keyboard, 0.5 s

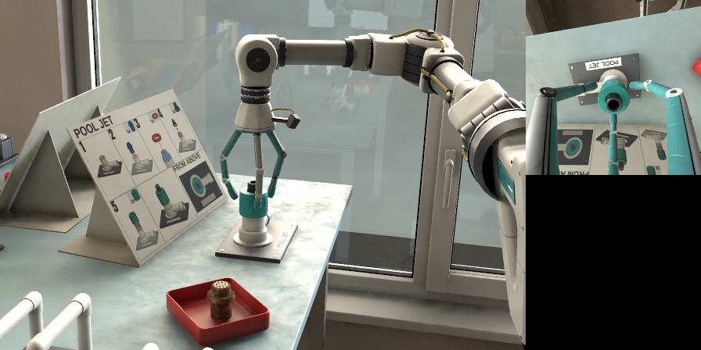R -8 530 1461, 0 100 0, -78 0 -62, 71, tips 0 -42 199, 37 21 199, -36 21 199. Base. Camera 638, 1 31 95, 100 -2 0

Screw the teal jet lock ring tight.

> q51
